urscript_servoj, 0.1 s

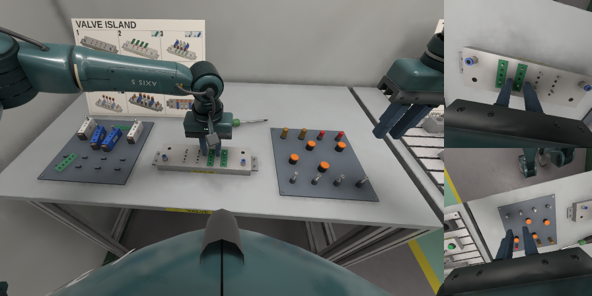R joints 138 68 -121 119 -69 95 -129, 363 -306 191, 0 0 -100, 7 100 0, 20. L joints 98 18 -107 94 -84 74 -110, 452 29 33, 2 -2 -100, 7 100 -1, 25. Torso joints 359. Base. Head 0 48. Camera 108 0 429, 67 0 -74, 0 -100 0
servoj([2.4002, 1.1920, -2.1052, 2.0722, -1.2023, 1.6563, -2.2582]) # right
rq_move(209) # right
servoj([1.7128, 0.3127, -1.8652, 1.6359, -1.4601, 1.2946, -1.9258]) # left
rq_move(197) # left
set_torso([0.359])
set_base([0.000, 0.000, 0.0000])
set_head([-0.0002, 0.8384])

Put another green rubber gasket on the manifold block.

servoj([1.7436, 0.3265, -1.8480, 1.6452, -1.4338, 1.3224, -1.8633]) # left
rq_move(188) # left
set_base([0.000, 0.000, 0.0001])
